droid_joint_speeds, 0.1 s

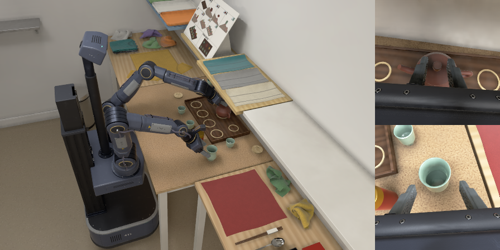R joints 11 -5 5 119 -38 26 23, 459 -317 878, 64 -8 -76, -14 -99 -1, 76. L joints -31 50 -5 61 -53 43 55, 709 -4 904, 74 4 -67, 5 -100 0, 33. Torso joints 314. Base. Camera -40 -1308 1993, 28 70 -65, 94 -34 3

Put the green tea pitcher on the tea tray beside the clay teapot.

[0.00, 0.00, 0.00, 0.00, 0.00, 0.00, 0.00, 0.31, -0.06, -0.10, -0.02, 0.12, -0.01, 0.02, 0.04, 0.70, 0.000, 0.000, 0.000, 0.00]
